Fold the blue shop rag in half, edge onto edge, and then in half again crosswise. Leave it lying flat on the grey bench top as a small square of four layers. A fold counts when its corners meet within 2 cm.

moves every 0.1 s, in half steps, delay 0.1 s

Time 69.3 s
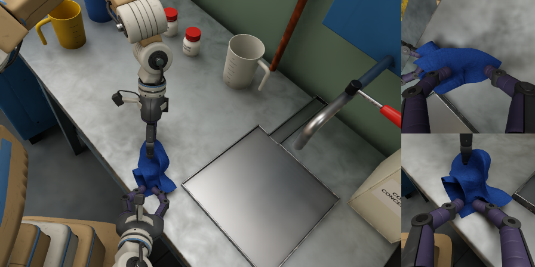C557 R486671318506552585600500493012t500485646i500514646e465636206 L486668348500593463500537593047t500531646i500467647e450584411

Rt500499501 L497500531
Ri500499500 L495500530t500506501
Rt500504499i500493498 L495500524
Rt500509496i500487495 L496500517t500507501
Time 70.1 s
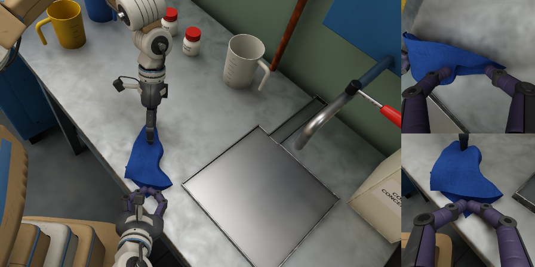C557 R486672318506552585600500493000t500491644i500506644e465636206 L485667357501593463500537593049t500533646i500468647e444586416

Ri500502501
Ri500502501
Rt500498501i500502501 L497498497t500499501i500505500
Ri500502501 L497488497t500497501
Ri500502501 L498478499500506500500t500496501i500506500
Ri500502501 L498478499505530494500t500495500i500504500
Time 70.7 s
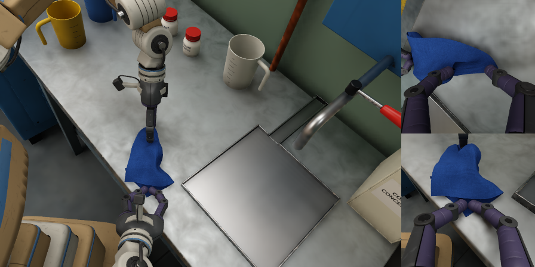C557 R486671318506552585600500493000t500491644i500508645e465636206 L485666357500593463501537593044t500532646i500471647e443586416

L500484497512556489500t500495500
Rt500498501 L498484496513566488500t500486496i500520494
L498482496513568488500t500497499i500504499e532472469
R497502497i500502501 L498480499513568488500t500502501i500496501
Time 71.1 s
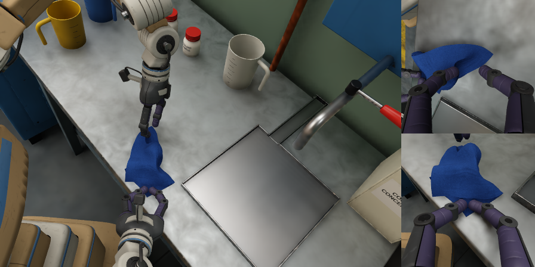C557 R486671318506552585600500493001t500490645i500508645e465636206 L485663357494596472541528587021t500521644i500483645e448580411

L498480499513566488500t500505502
L497482500513566488500
L495486503513568488500
L495496503512568486500
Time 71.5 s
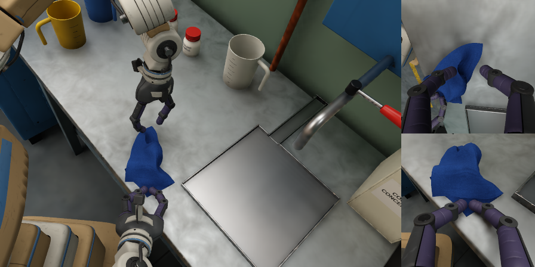C557 R486671318506552585600500493001t500490645i500508646e465636206 L485659358492599486581515557033t500525646i500475647e453573404

L495504503512566486500
L496506502513566488500e515490479
L497506497512560489500
L497504497507536492500
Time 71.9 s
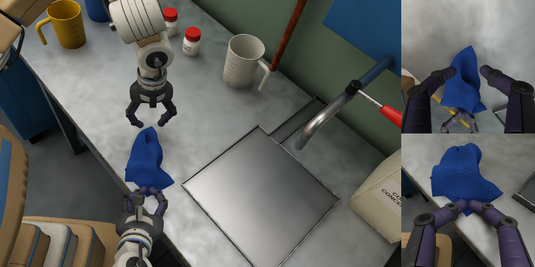C557 R486671318506552585600500493001t500490645i500508646e465636206 L485661359497600498599503511034t500525646i500475647e455569400

hold
hold
hold
L490508487t500498500i500502500
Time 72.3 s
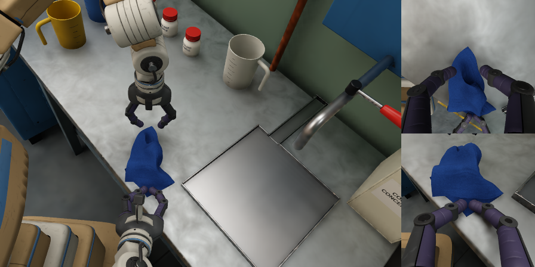C557 R486671318506552585600500493001t500490645i500508646e465636206 L485661359499600500600501501034t500525646i500475647e456568399

L484518476t500491497i500513496
L489520482t500496500i500505500
L492518493t500490497i500515495
L496510499t500502501i500498501
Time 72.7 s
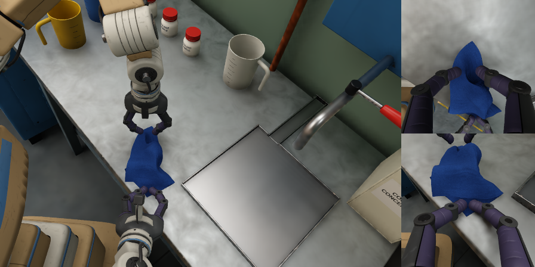C557 R486671318506552585600500493001t500490645i500508646e465636206 L483665356499600500600501501020t500519645i500483645e458569397

Lt500503501
L498498499t500504502i500493503
hold
hold
hold
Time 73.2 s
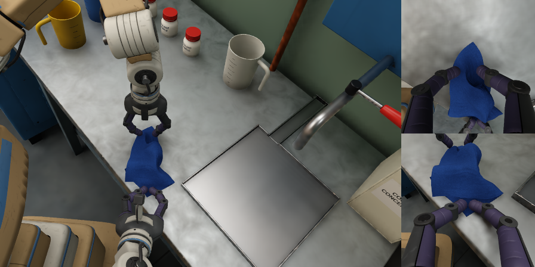C557 R486671318506552585600500493001t500490645i500508646e465636206 L482667356499600500600501501023t500520646i500481647e459570397

hold
L501496498
hold
L498498499
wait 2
L497502497
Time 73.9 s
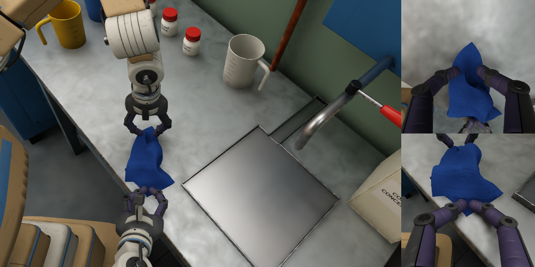C557 R486671318506552585600500493001t500490645i500508646e465636206 L483667356499600500600501501023t500520646i500481647e459570397

L497512497
L498514499
L498508499
L497502497
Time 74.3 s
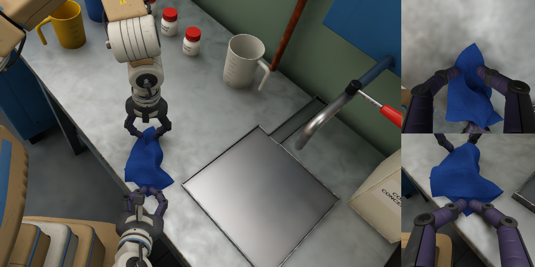C557 R486671318506552585600500493001t500490645i500508646e465636206 L483669356499600500600501501023t500520646i500481647e460572397

L498502499
L498502499
L497502500
hold
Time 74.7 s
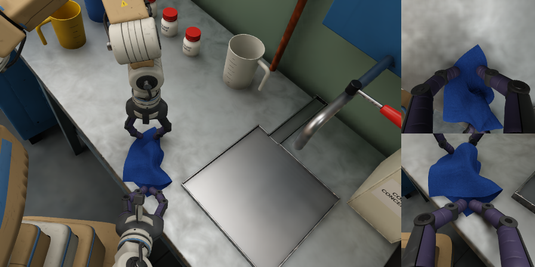C557 R486671318506552585600500493001t500490645i500508646e465636206 L483670356499600500600501501023t500520646i500481647e460572396

hold
Li500499500
Lt500490500i500510500
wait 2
L497500497
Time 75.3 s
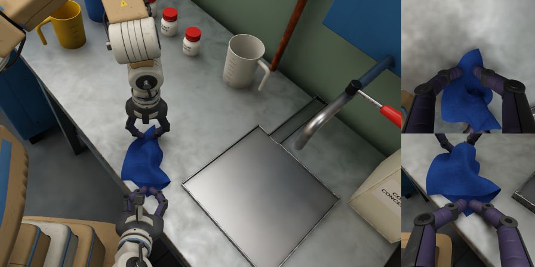C557 R486671318506552585600500493001t500490645i500508646e465636206 L483670356500600500600500501010t500513646i500487647e460572397

hold
hold
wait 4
Lt500514500i500486500
Lt500529499i500472499
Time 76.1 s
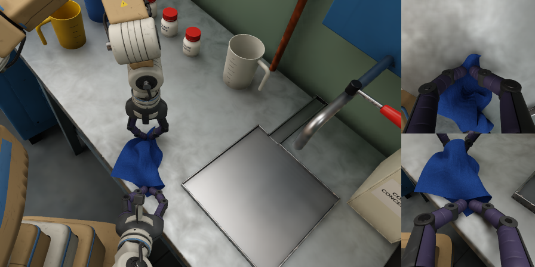C557 R486671318506552585600500493001t500490645i500508646e465636206 L483670356499600500600501501003t500510646i500490647e460572396

Lt500530498i500470498
Lt500523498i500475498
Li500484498
L498494499t500496502i500500501
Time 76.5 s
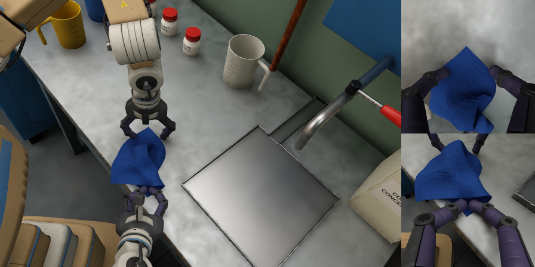C557 R486671318506552585600500493001t500490645i500508646e465636206 L483671356499600500600501501063t500541644i500462645e461572396

L498488499t500490502i500508502
L498480499t500490502i500510502
L497468497i500507501
L497456497t500498500
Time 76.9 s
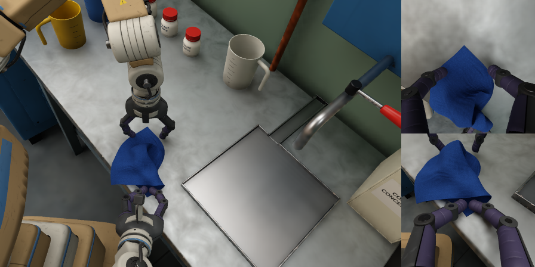C557 R486671318506552585600500493001t500490645i500508646e465636206 L483669356499600500600501501056t500536646i500463646e460571397

L499452489
L497458482
L497474485
L498490493
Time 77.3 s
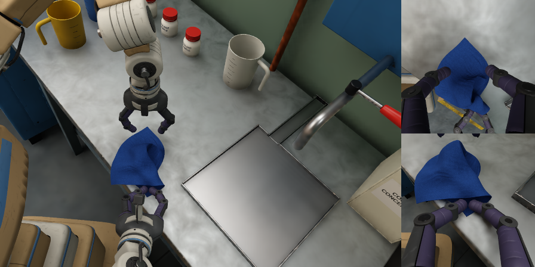C557 R486671318506552585600500493001t500490645i500508646e465636206 L483660354500600500600500501051t500534646i500467647e457566396

hold
hold
L494508498
L488524495501502498500
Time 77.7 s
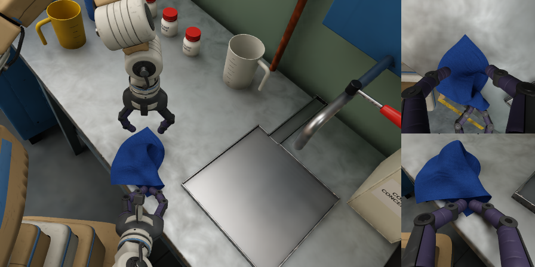C557 R486671318506552585600500493001t500490645i500508646e465636206 L483659353499600500600501501051t500534646i500467647e457565395

L488536495
L493540496
L497534497
L498522499
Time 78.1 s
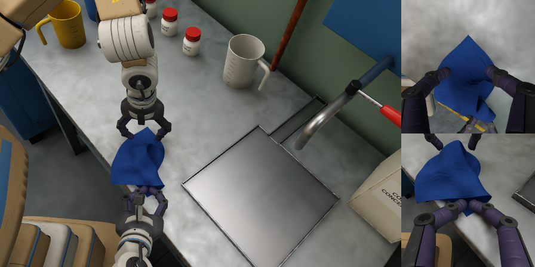C557 R486671318506552585600500493001t500490645i500508646e465636206 L481667353500600500600500500051t500534646i500467647e460569394

L498510499
L497506497
L496502499
L497502500
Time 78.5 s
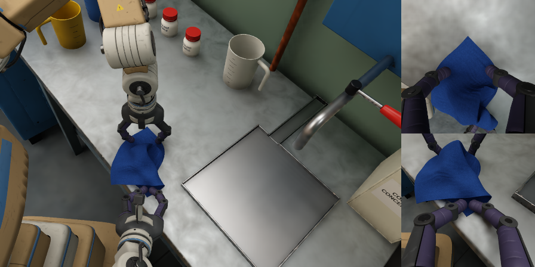C557 R486671318506552585600500493001t500490645i500508646e465636206 L481670353500600500600500500050t500534646i500467646e462571394

hold
hold
Lt500490500i500509500
Lt500483501i500523500
Lt500483501
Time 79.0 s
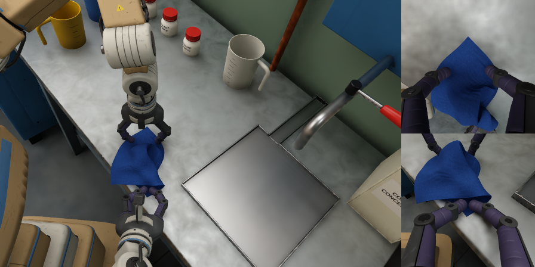C557 R486671318506552585600500493001t500490645i500508646e465636206 L481670353500600500600500500047t500532646i500468646e462571394

Lt500485500i500515500
hold
hold
hold
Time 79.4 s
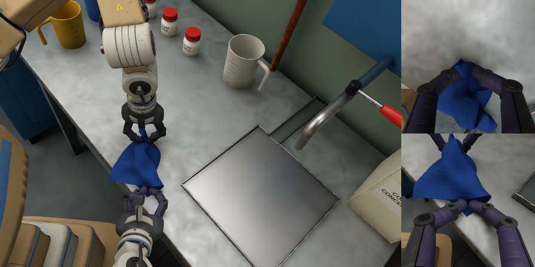C557 R486671318506552585600500493001t500490645i500508646e465636206 L481670353500600500600500500006t500511646i500489646e462571394

hold
hold
R497498497t500497501i500503501 Lt500495500i500505500
R498494496t500491501i500509501
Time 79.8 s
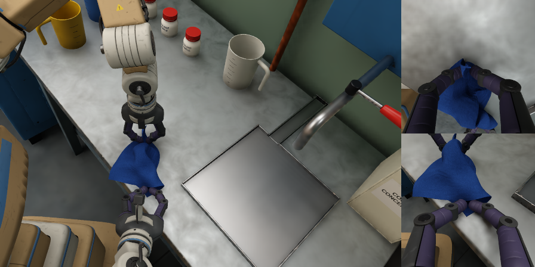C557 R486671318506552585600500493002t500490645i500509646e465636206 L481670353500600500600500500003t500510646i500490646e462571394

R498490490t500486501i500515501 Lt500497500i500505500
R497486482t500487500i500515500 L496500499t500492496i500511495
R497482473t500492500i500510500 Lt500479489i500528484
R496480468 L498496499t500469480i500541470
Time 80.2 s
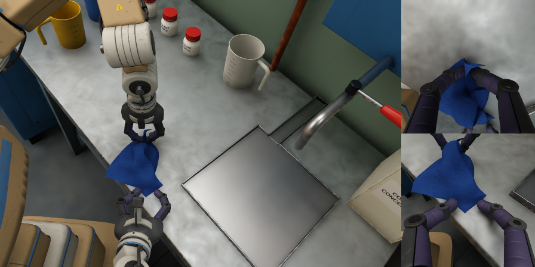C557 R486670315506553585600500493031t500476646i500523646e466635204 L481670353500600500600500500000t500508647i500491647e462571394

R497482473503498500500 L498488499t500467478i500544466
R497482485 L497478497
R499478489504500501500 L497466495494500500500
R499472489506500500500 L498454490490502499500
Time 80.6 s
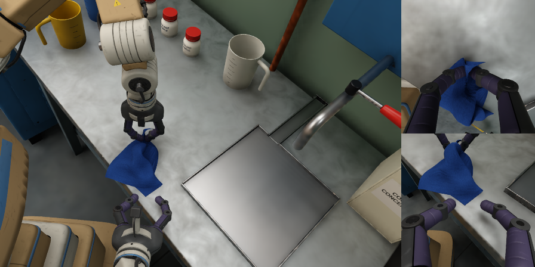C557 R486666311506552586600500494035t500474646i500526647e465634199 L481667352500600500600500500000t500508646i500492647e461569394

R499468489506500500500 L499444489489502501500
R501466490506500500500 L502434489489502501500
R504462493506500500500 L504424493489502501500
R504462495504500498500 L504418498489502501500
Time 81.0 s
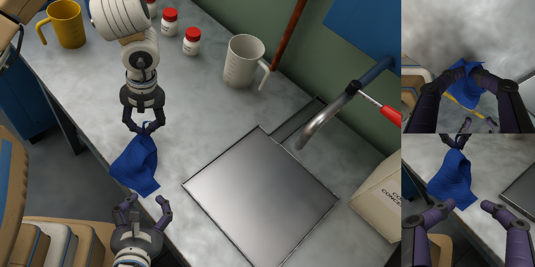C557 R486659309506548588600500493035t500474646i500526647e465633196 L482654350500600491600500499000t500508646i500492647e453565398

R504460498504500498500 L507410501487502500500e464486517
R506458502506498500500 L509408505486502501500
R506460505506498500500e510478503 L511410512487502502500
R508462507506500500500 L512410513489502501500
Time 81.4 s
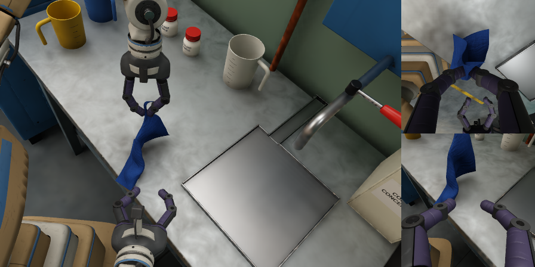C557 R488651309505545589600500494035t500474646i500526647e467630195 L484635351499598480600500497000t500508646i500492647e444561403

R506464511506500500500 L513412516489502501500e472462484
R505468512506500500500 L513418519489504501500e471456475
R505474515 L513426522489504501500e478460473
R503478518506500500500 L513432522489502501500e487468473
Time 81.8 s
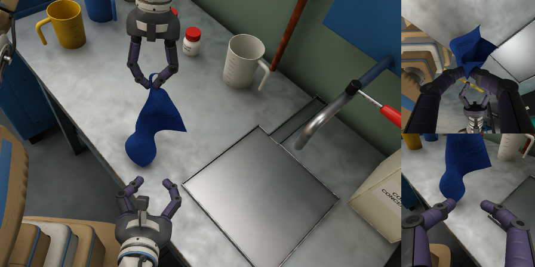C557 R490644312505541591600500494035t500474646i500526647e468626197 L487617355498596471600500495000t500508646i500492647e437554401

R503486518506500500500 L510444519489502501500e491472474
R500492516506500500500 L508456515490502499500e492476475
R498494509 L505474507e497484482
hold
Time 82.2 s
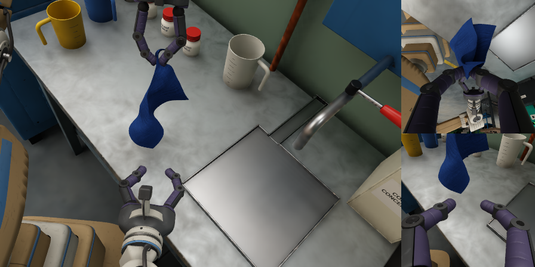C557 R490641316505538592600500494035t500474646i500526647e469626200 L490606359498593463600499494000t500508646i500492647e434548396

L497496497500500500500
hold
hold
hold
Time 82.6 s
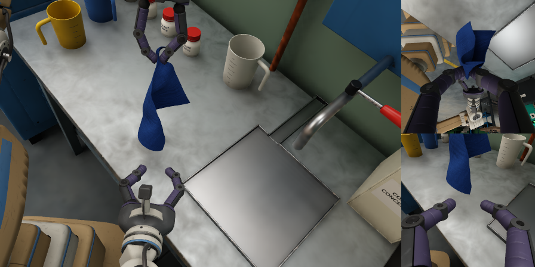C557 R490641316505538592600500494035t500474646i500526647e469626200 L490605360498593463600500494000t500508646i500492647e433547395

L497498497
hold
hold
hold
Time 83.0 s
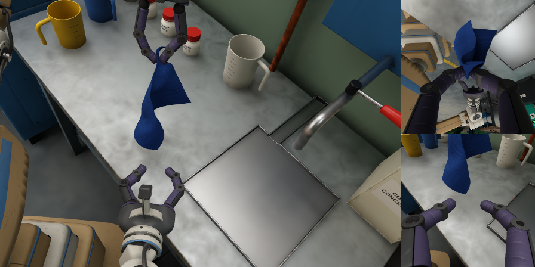C557 R490641316505538592600500494035t500474646i500526647e469626200 L490605359498593463600500494000t500508646i500492647e433547395

hold
hold
hold
hold
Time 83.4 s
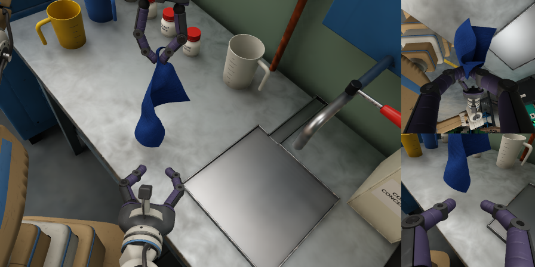C557 R490641316505538592600500494035t500474646i500526647e469626200 L490605359498593463600500494000t500508646i500492647e433547395

hold
hold
hold
hold
